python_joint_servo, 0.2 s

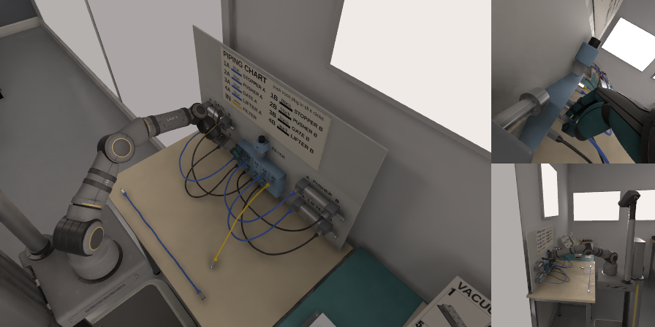R joints -37 61 -41 56 -17 68 115, 639 22 126, 30 -18 -94, 0 -98 19, 9, tips 11 28 104, 17 50 106, 3 50 105. Torso joints 568. Base. Camera 108 -642 1058, 43 50 -75, 76 -65 1
arm.servo_j([-0.646, 1.061, -0.724, 0.975, -0.288, 1.189, 2.009])
arm.gripper.move(0.009)
arm.move_thumb(0.011, 0.028, 0.104)
arm.move_index(0.017, 0.050, 0.106)
arm.move_middle(0.003, 0.050, 0.105)
torso.move(0.568)
base.move(0.000, 0.000, 0.000)

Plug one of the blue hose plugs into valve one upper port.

arm.servo_j([-0.635, 1.074, -0.721, 0.945, -0.285, 1.199, 2.005])
arm.gripper.move(0.000)
arm.move_thumb(0.018, 0.058, 0.090)
arm.move_index(0.016, 0.030, 0.097)
arm.move_middle(0.004, 0.040, 0.100)
